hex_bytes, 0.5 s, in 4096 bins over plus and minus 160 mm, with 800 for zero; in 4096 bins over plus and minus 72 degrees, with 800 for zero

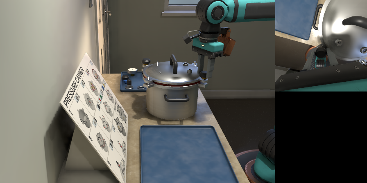R 249 387 1056, -1 100 0, -52 0 85, 37. Camera 1439, 0 40 92, 100 0 0

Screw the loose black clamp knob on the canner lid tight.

8087FA8008018057F092E
